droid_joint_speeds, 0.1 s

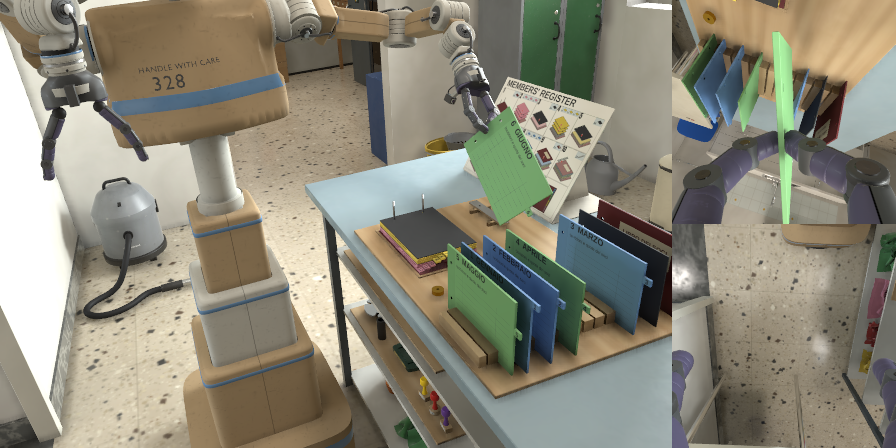R joints 126 8 -126 61 -84 45 44, 470 -216 394, 0 0 -100, 0 100 0, 126, tips 0 -74 146, 0 74 147. L joints -36 71 50 101 -59 -3 11, 404 572 276, 71 -10 -70, -18 93 -32, 0, tips 0 6 145, 0 -7 146. Torso joints 652. Base. Camera 1416 -103 679, -85 26 -46, 34 94 -10

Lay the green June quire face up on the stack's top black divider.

[0.00, 0.00, 0.00, 0.00, 0.00, 0.00, 0.00, 0.00, 0.000, 0.000, 0.000, 0.000, 0.000, 0.000, -0.12, -0.29, -0.15, 0.62, 0.44, -0.27, 0.78, 1.00, 0.000, 0.000, 0.000, 0.000, 0.000, 0.000, 0.000, 0.000, 0.000, 0.00]
